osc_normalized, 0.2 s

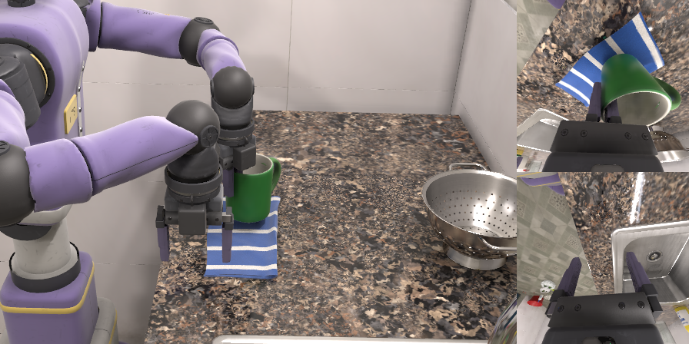R 300 -261 140, 0 0 -100, 100 1 0, 68. L 338 -13 85, 1 0 -100, 74 67 0, 6. Camera 371 -963 671, 1 86 -50, 100 0 2

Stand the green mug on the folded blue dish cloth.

[0.000, 0.000, 0.000, 0.000, 0.000, 0.000, -1.00, -0.016, -0.057, -0.010, 0.000, 0.000, 0.000, 1.00]
